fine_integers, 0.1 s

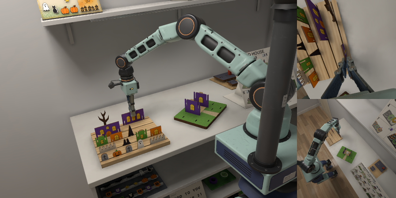R 571 308 81, 0 0 -100, 100 -3 0, 3. Base. Camera -417 605 650, 83 -33 -44, -41 -91 -10
57108,30811,8055,22513,21863,-30,259,0,0,0

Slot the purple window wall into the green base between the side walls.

57073,30750,9255,22471,21908,-33,0,0,-20,0
